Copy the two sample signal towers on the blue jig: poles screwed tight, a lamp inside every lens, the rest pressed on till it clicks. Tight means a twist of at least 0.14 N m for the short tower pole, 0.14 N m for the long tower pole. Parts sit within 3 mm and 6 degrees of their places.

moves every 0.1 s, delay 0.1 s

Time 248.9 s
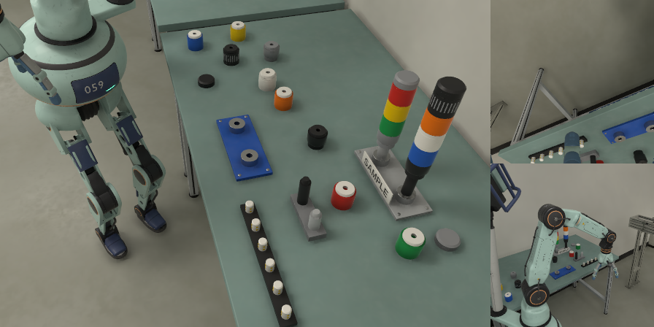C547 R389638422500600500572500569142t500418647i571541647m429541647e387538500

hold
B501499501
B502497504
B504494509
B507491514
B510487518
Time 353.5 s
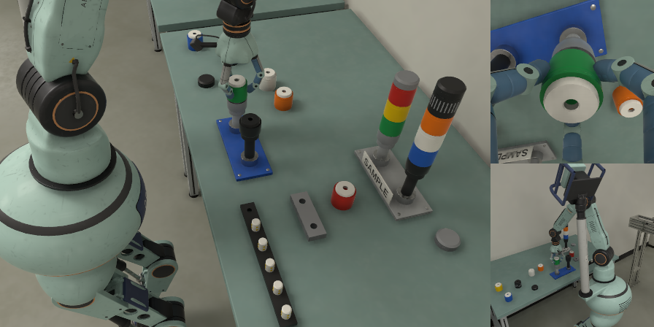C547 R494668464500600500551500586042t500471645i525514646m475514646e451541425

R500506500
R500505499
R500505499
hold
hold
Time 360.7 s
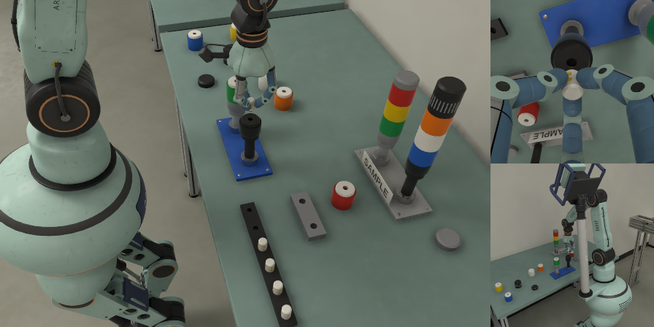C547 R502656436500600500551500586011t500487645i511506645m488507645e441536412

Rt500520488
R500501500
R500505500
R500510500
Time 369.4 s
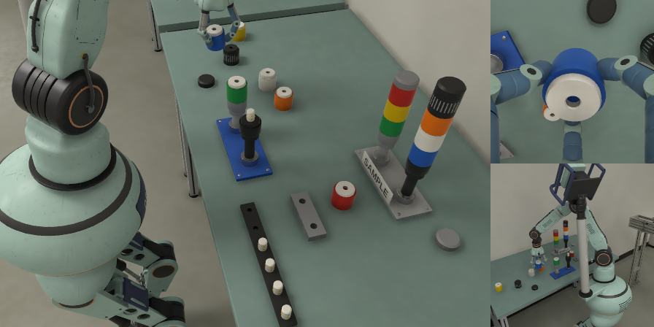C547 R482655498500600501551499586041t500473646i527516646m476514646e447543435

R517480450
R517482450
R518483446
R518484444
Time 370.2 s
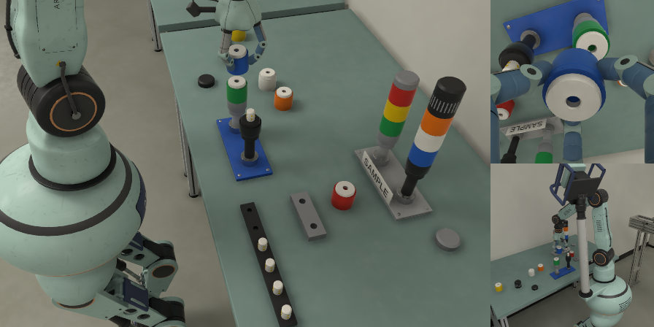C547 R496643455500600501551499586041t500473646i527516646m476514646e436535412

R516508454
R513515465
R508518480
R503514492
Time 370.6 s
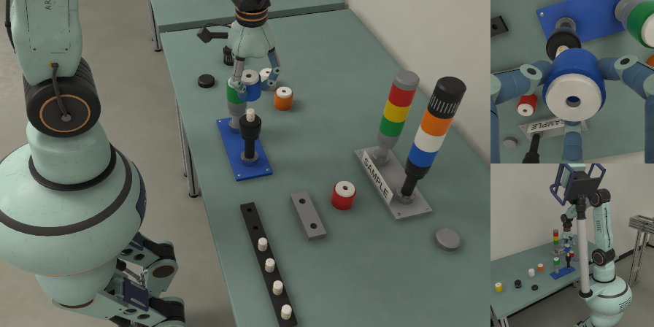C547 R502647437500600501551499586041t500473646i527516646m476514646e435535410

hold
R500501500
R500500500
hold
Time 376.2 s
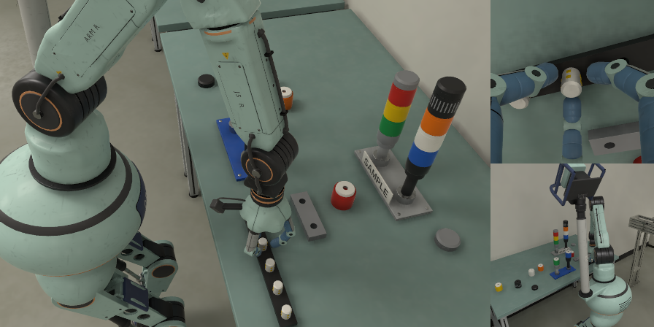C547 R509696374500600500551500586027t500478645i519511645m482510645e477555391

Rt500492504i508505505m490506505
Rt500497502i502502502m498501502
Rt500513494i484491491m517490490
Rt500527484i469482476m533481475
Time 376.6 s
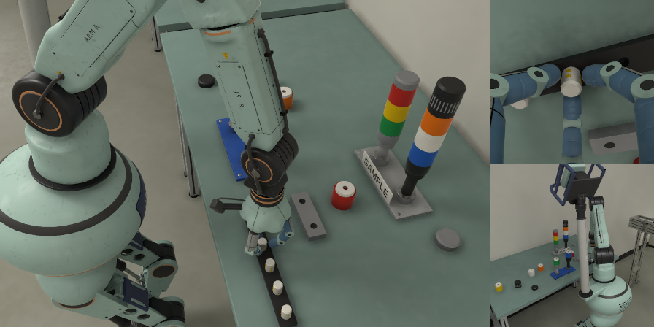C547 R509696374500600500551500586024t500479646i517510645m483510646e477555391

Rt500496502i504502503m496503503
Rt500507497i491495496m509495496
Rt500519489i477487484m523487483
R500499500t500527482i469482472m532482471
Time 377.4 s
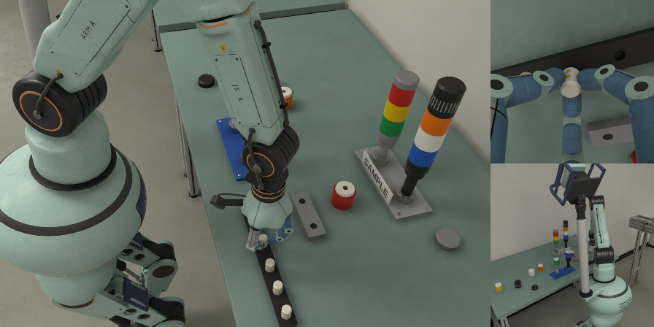C547 R509692374500600500551500586011t500485643i511507643m490506643e473552392

R500449509m530483474
R499449517500500500500
R496453526
R494456533
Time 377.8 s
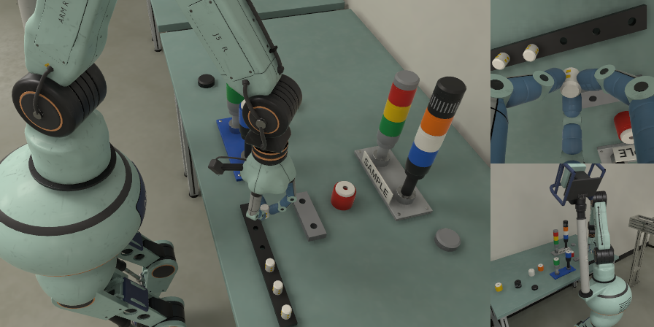C547 R509670378500600500551500586011t500485643i511507643m490506643e456541399

R493461538
R492466541
R491471545
R491475549
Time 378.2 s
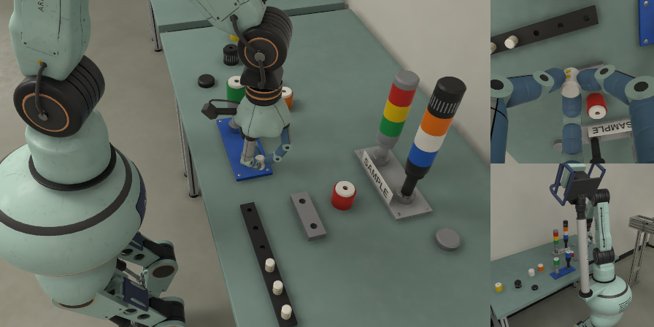C547 R506653394501600499551501586011t500485643i511507643m490506643e439535407

R490480552
R490486554
R491492555
R491496555
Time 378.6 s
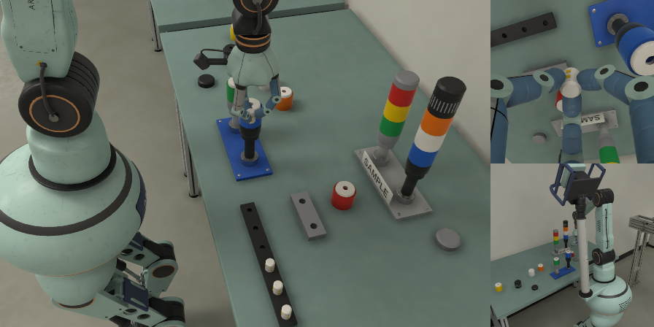C547 R502644416501600499551501586011t500485643i511507643m490506643e429534408

R493501554
R493504555
R493507554
R492509552
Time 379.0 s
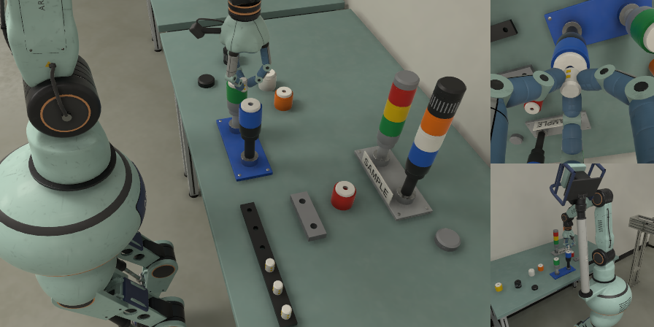C547 R498643442500600499551501586011t500485643i511507643m490506643e433534410

R492511547
R493514540
R495515528
R498513516
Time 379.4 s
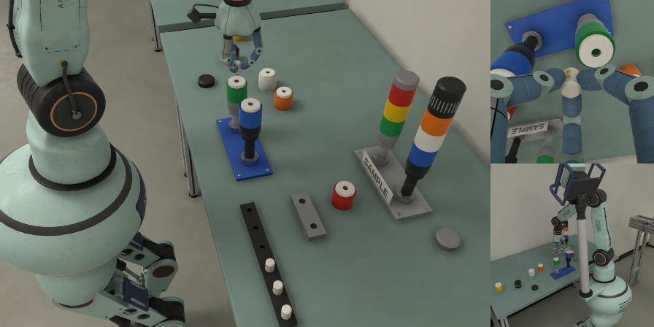C547 R495647459500600499551501586011t500485643i511507643m490506643e439536415

R500508507
hold
hold
hold
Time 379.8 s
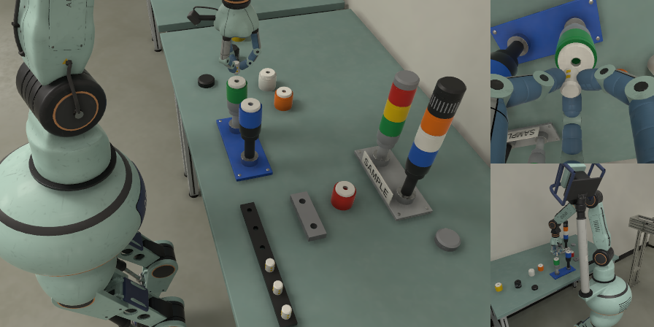C547 R494651464500600500551500586011t500485643i511507643m490506643e442537418

R501506504
R501511507
R501512505
R501511502
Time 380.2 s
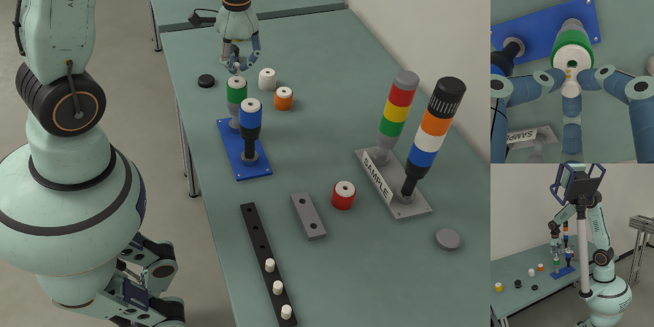C547 R494653465500600500551500586011t500485643i511507643m490506643e443537419

R501509501
R500507500
R500506500
R500507500
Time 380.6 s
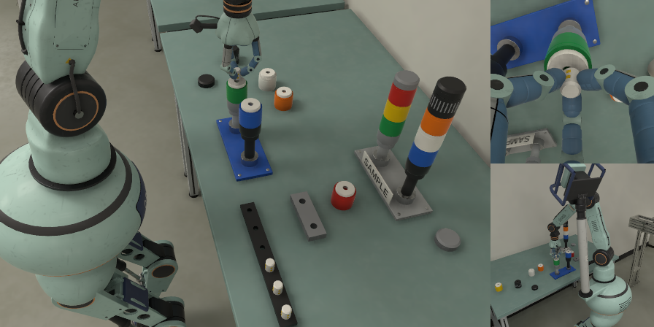C547 R495657466500600500551500586011t500485643i511507643m490506643e446538421

R500507500
hold
hold
R500503501
R500498501
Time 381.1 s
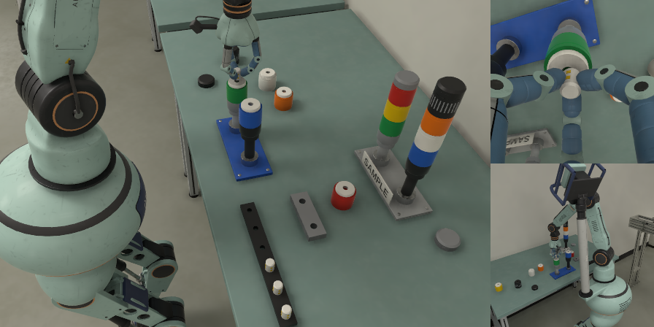C547 R495657466500600500551500586010t500485643i511506642m490506643e446538421

R500494501
R500491501
R500493500
hold
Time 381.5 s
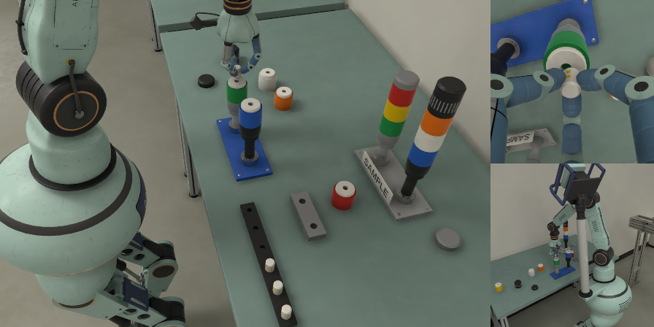C547 R495655466500600500551500586010t500485643i511507643m489506643e445538420

hold
hold
R499504498
R499507496
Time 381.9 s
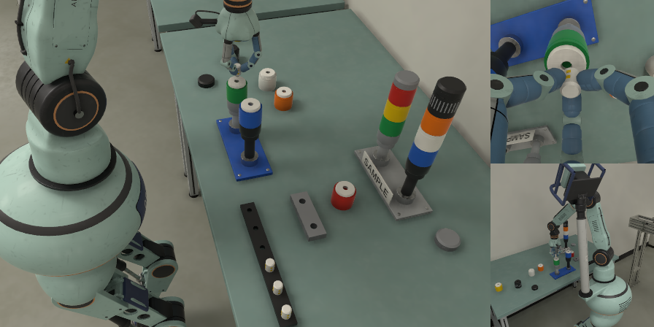C547 R495654466500600500551500586010t500485643i511507643m489506643e444538420

R500507497
R500506499
R499506500
R499506500
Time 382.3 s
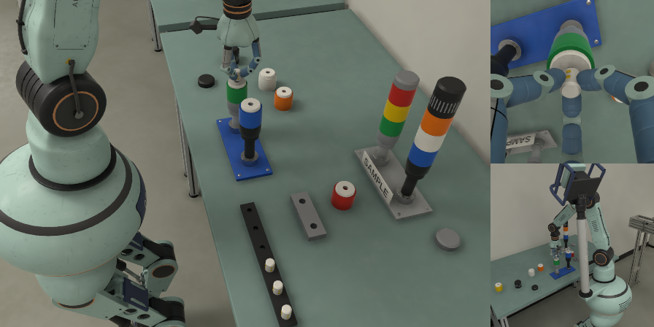C547 R495658465500600500551500586010t500485643i511507643m489506643e445538421

hold
hold
Rt500519489i477486483m524487482
Rt500507497i491495495m509495495
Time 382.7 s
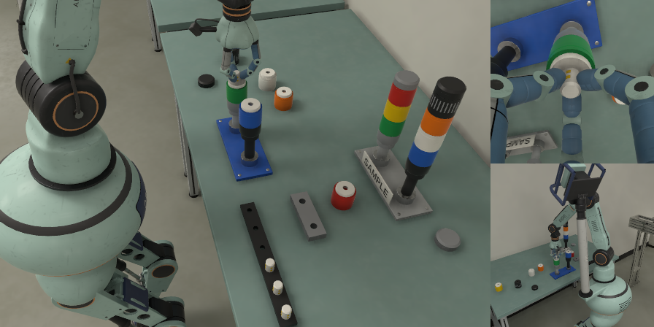C547 R495658465500600500551500586010t500485643i511507643m489506643e446539421

R500500501t500499500i501500500m499500500
R500498501t500497500i502501500m498501500
R501491501t500495500i504502500m496502500
R501482502t500480502i518510502m481511502
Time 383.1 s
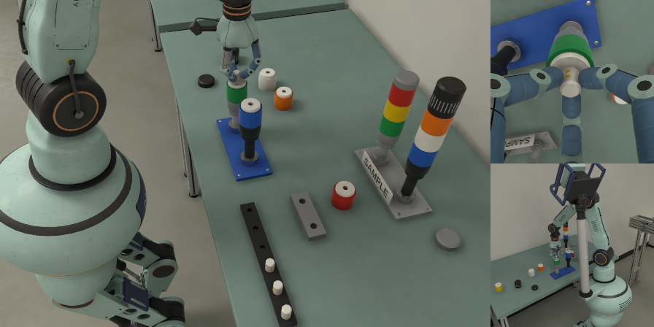C547 R495658465500600500551500586016t500482644i513508643m487507644e446539421

R501478511t500478502i521512502m478513502
R501479523t500485502i517510502m483510502
R502489537t500494501i508505501m492505501
R502500548i503502501
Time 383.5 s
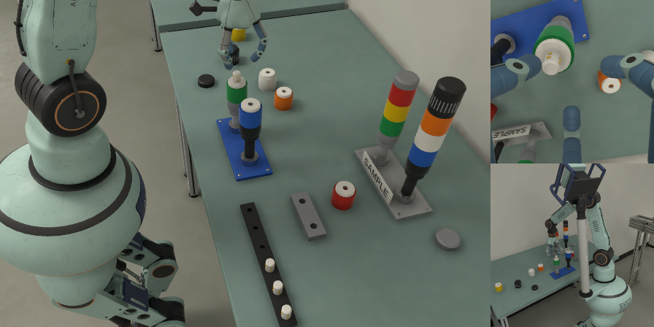C547 R495649472500600500551500586060t500461646i533519646m467518646e443538420

R502508552
R502511551
R502514551
R504515553
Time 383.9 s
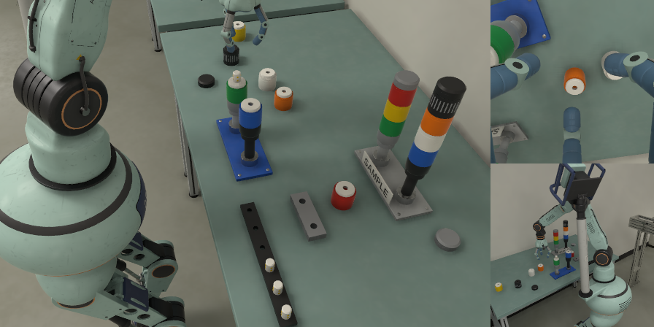C547 R496652494500600499551501586063t500460647i534520646m466519646e451543433

R504517552
R504518551
R504518550
R504518550
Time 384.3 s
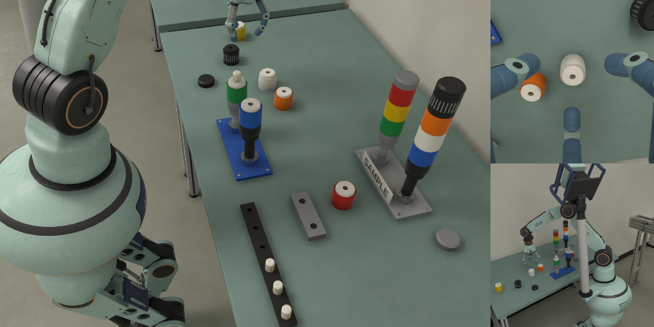C547 R498660520500600499551501586063t500460647i534520646m466519646e458558454

R503521551501500500500
R502523552
R502524550
R503524547
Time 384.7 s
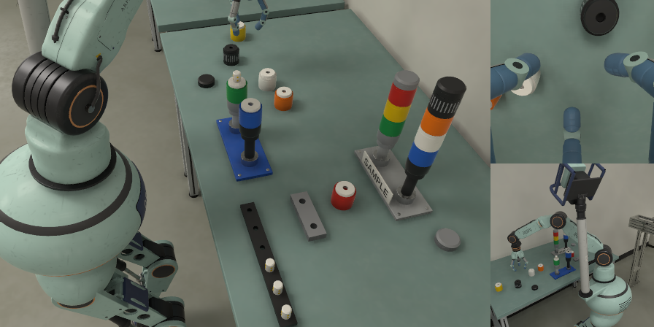C547 R499670542499600499551502586063t500460647i534520646m466519646e461576471

R503524541
R503524535
R502520525
R501515515
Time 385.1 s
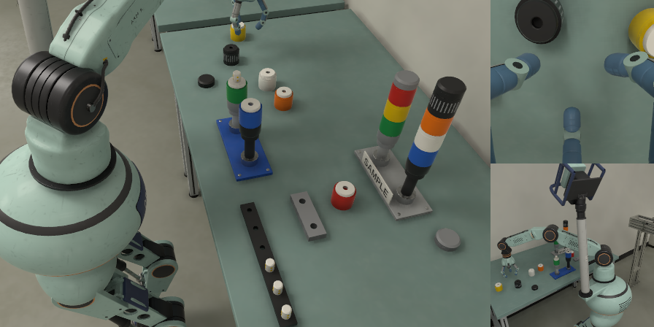C547 R499678556499600499551501586063t500460647i534520646m466519646e462592480

R500507506
hold
R501500500
hold
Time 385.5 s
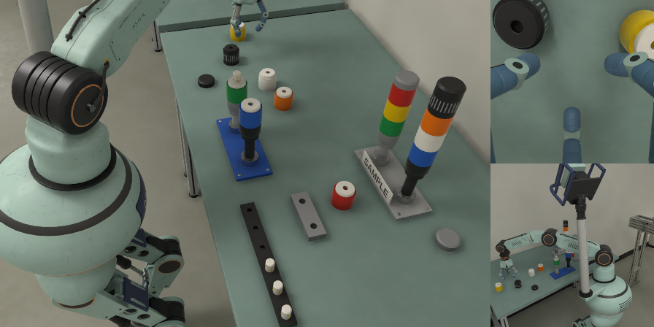C547 R499681558500600500551501586063t500460647i534520646m466519646e462598483

hold
hold
B500504500
B500512500
B500520500
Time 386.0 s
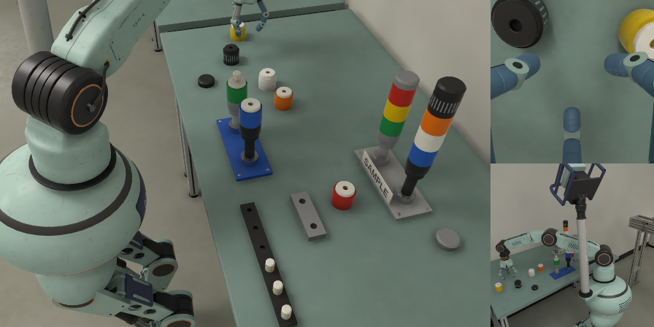C547 R499681559500600500551500586063t500460647i534520646m466519646e462598483

B500526501
B500530501
B500531501
B500529500
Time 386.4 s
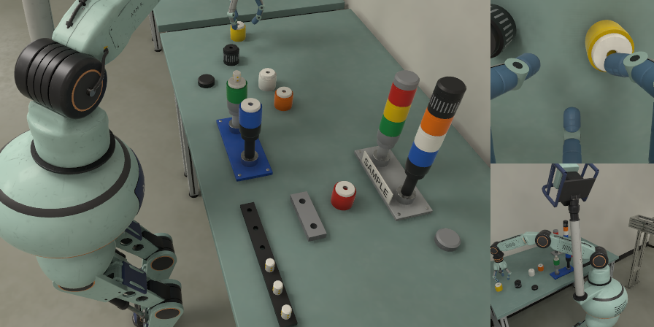C547 R496681573500600500551500586063t500460647i534520646m466519646e458598497

B500525500
B500519500
B500511500
hold
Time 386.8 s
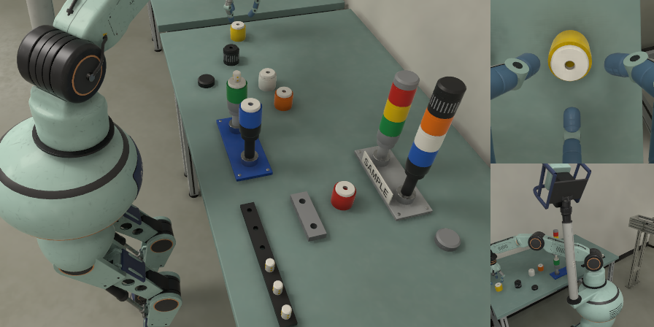C547 R494681581500600500551501586063t500460647i534520646m466519646e457598505

hold
R501510496 B500500500
R501523494
R501530496
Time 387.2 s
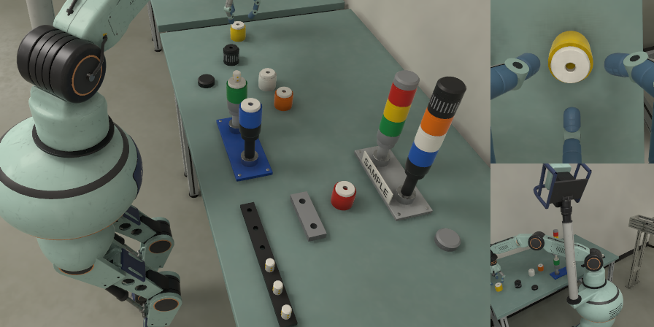C547 R494684580500600500551500586063t500460647i534520646m466519646e457598505

R501529498
R501524499
R500516500
R499508500
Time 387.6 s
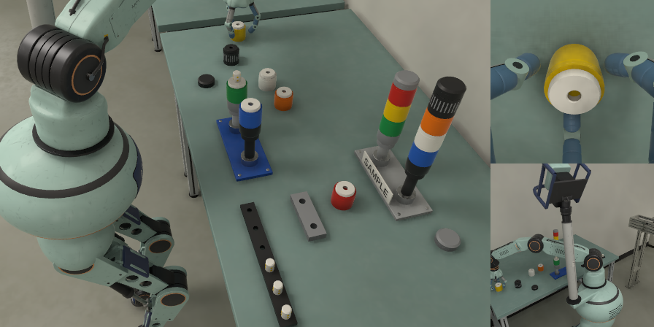C547 R494696579500600500551501586063t500460647i534520646m466519646e458603506

hold
R500500500
hold
Rt500505500i496498500m504498500
hold
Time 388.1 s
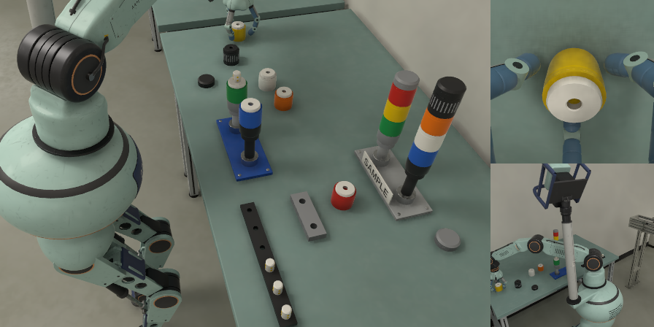C547 R494697579500600500551500586063t500460647i534520646m466519646e458604507

Rt500505500i496498500m504498500
Rt500505500i496498500m504498500
Rt500505500i496497500m504498500
Rt500505500i496497500m504498500
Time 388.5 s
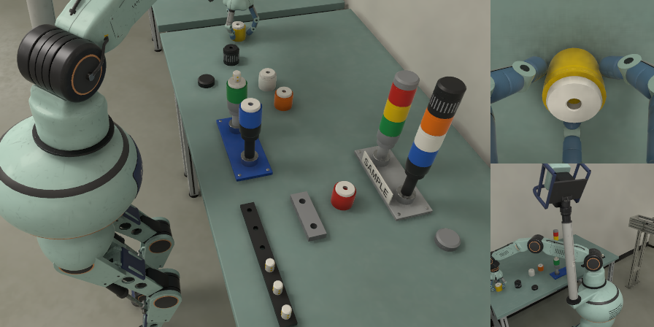C547 R494697579500600500551500586051t500468647i529517646m471517646e458604507

Rt500505500i496497500m504498500
Rt500500499i501500500m504498500
R500499500t500506498i493496498m507496498
R500492498t500519492i476486489m522487489
R500482493t500531485i463479476m534480477
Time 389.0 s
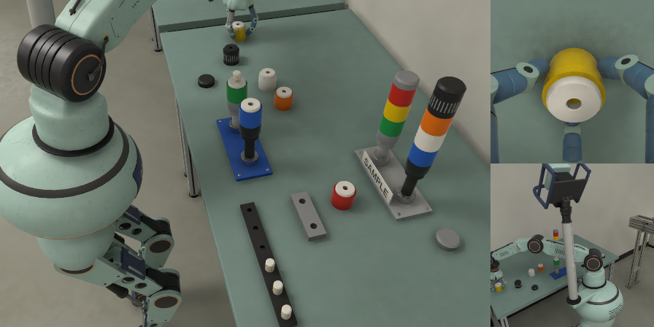C547 R494697579500600500551500586045t500470646i528516647m475515646e458603506

R500471481t500534482i460477472m538478473
R499465469
R499466461t500532483
R499470457
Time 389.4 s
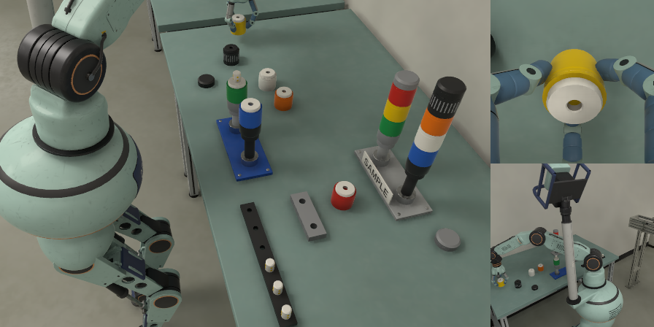C547 R494684570500600500551500586041t500473646i526516646m476515646e457583497

R500472455
R501472454
R501472453
R502472452
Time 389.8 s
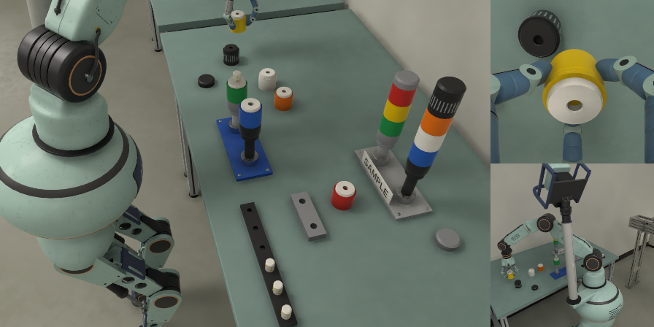C547 R494673553500600501551499586041t500473646i526516646m476515646e456568486

R501473451
R500474450
R499476451
R499477453
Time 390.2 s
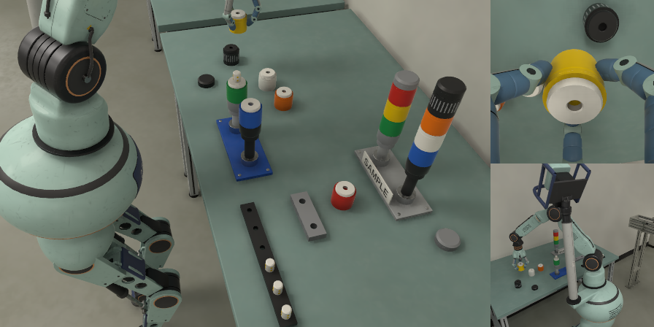C547 R494662532500600501551499586041t500473646i526516646m476515646e452553470

R500478452
R501479450
R501481451
R500483452
